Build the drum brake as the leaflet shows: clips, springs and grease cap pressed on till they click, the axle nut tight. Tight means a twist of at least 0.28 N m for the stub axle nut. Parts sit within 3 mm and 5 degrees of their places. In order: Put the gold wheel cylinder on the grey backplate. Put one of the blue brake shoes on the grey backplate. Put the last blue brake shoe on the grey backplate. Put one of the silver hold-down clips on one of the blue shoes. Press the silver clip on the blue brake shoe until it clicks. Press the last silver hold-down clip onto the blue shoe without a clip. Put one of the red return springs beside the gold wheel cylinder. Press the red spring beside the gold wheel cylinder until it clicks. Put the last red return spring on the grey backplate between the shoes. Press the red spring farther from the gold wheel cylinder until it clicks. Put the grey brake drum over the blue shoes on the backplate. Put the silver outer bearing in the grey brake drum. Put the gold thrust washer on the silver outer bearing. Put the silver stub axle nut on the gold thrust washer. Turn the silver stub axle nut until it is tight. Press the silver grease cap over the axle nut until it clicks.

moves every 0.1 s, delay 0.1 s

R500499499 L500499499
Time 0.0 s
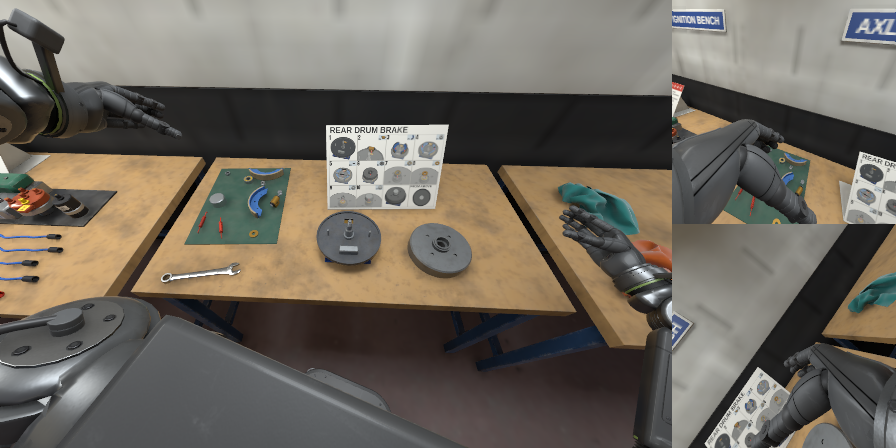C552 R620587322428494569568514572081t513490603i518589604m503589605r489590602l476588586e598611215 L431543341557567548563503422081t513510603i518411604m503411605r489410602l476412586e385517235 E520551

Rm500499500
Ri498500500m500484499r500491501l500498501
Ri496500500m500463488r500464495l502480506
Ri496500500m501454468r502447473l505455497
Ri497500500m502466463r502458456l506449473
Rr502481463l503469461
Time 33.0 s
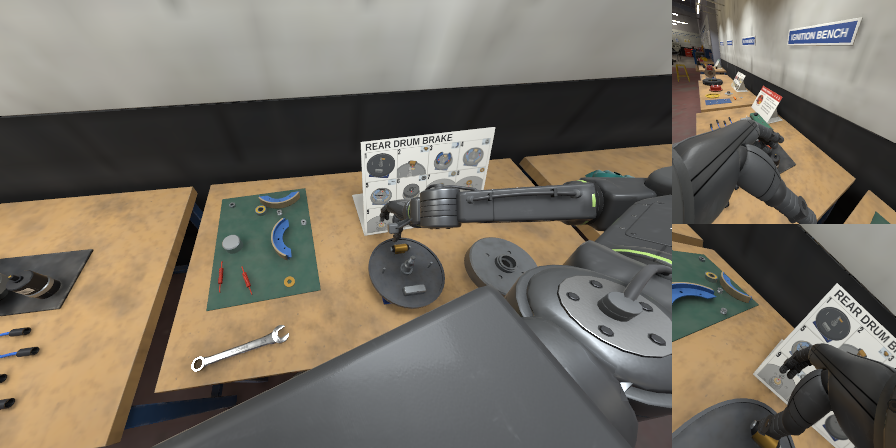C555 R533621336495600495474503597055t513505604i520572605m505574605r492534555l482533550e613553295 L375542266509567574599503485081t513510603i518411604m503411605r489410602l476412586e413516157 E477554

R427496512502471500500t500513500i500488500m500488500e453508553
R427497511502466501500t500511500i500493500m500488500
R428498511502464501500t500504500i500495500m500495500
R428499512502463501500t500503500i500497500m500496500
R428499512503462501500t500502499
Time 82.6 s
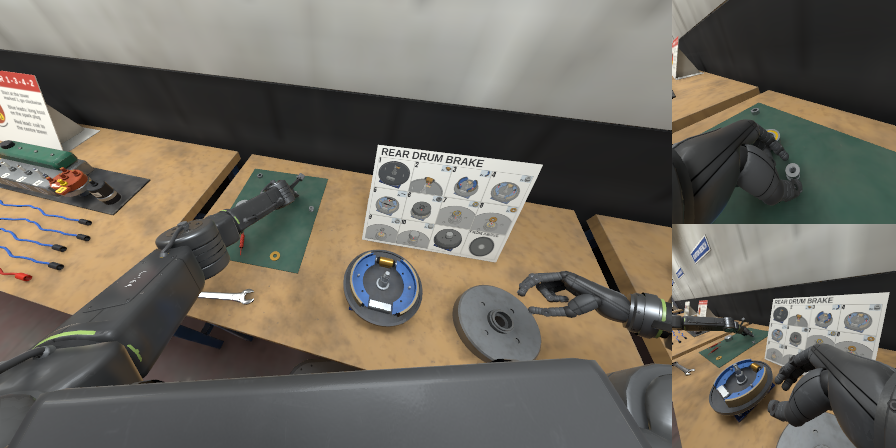C555 R590604282424564491489500599019t512523604i520555605m506555605r492533556l482533550e616546197 L460655399537584540574500433017t513481604i513440606m505463562r492466556l482467550e436588300 E497554

hold
L500501499
hold
Li499500500
Lt500499501i500503500
Lt500496501i500506500
Lt500495500
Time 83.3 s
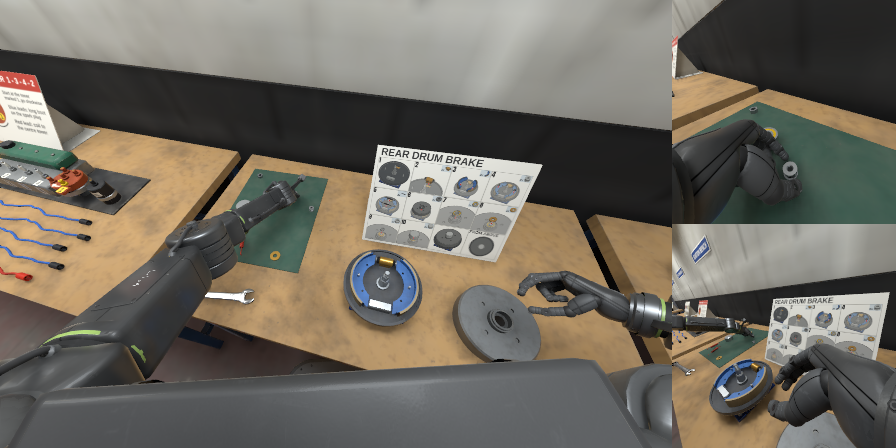C555 R590604282424564491489500599019t512523604i520555605m506555605r492533556l482533550e616546197 L460655400537584540574500433016t513481604i513440606m505463562r492466556l482467550e440588301 E497554

Lt500494500i500506500
Lt500493500i500506500
Li500506500
Lt500491499i501507500
Lt500490499i501507500
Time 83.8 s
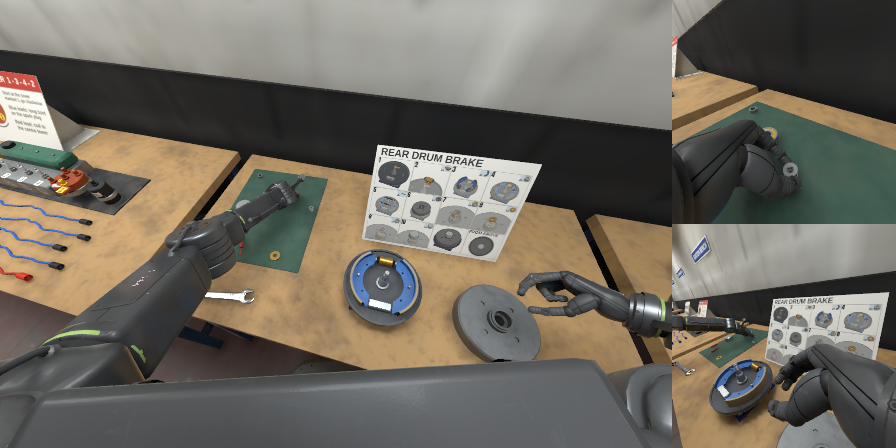C555 R590604282424564491489500599019t512523604i520555605m506555605r492533556l482533550e616546198 L461655400537584540574500432009t513478606i513450606m505463562r492466556l482467550e439588301 E497554

Lt500489497i501507497
Lt501482494i502513494m500500498r500500498l501500498
Lt501476491i503518491m500500497
Lr500500497l501500498
Lt501477492m500500497l501500498
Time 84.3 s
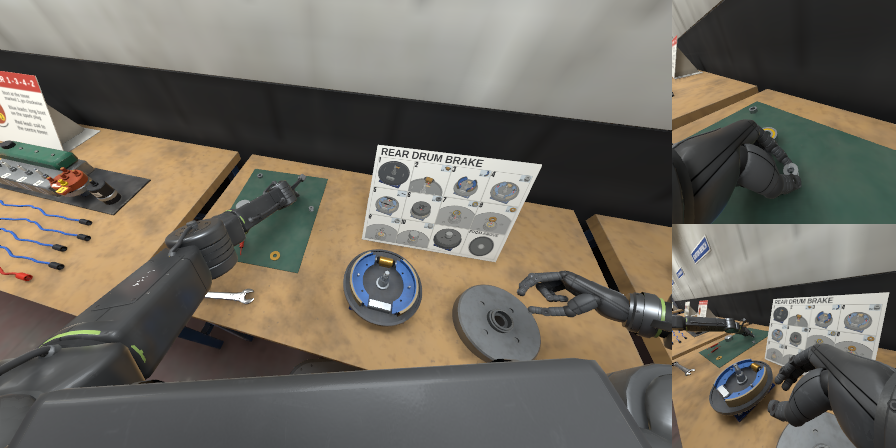C555 R590604282424564491489500599019t512523604i520555605m506555605r492533556l482533550e616546197 L461655400537584540574500433006t513476605i515452606m505463560r492466554l482467549e439588301 E497554

Lr500500498
Lt503478493i498518492m500500497r500500498l500500498
hold
Lt504478492m500500497r500500498l500500498
L498496500i503517492r500500498
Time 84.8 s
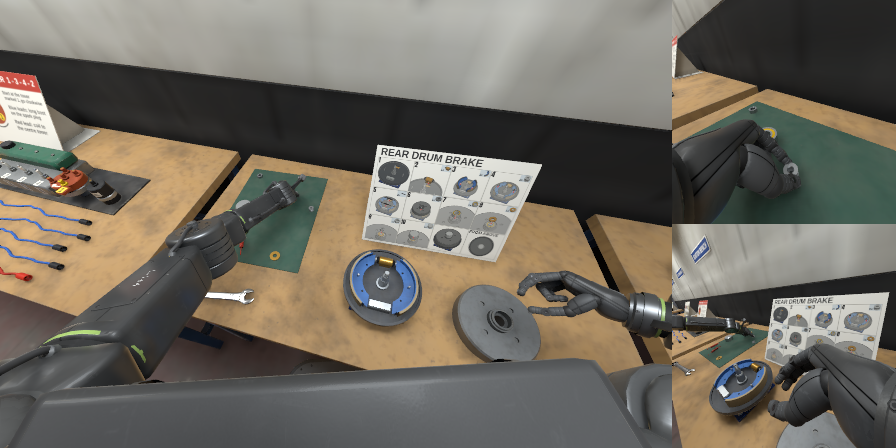C555 R590604282424564491489500599019t512523604i520555605m506555605r492533556l482533550e615546197 L461655400537584540574500433005t514476605i513452605m505463556r492467551l483467546e439588301 E497554

L499485500e485493502
L501472497500501500500t500481494i501516493m500499498r500499498l500499499e471488502
L504460491500502500500t504488497i493512495l500499499
L508453482500504500500t508490498i494511496l500499499
L515446471500506500500t508486496r499499499l500499499
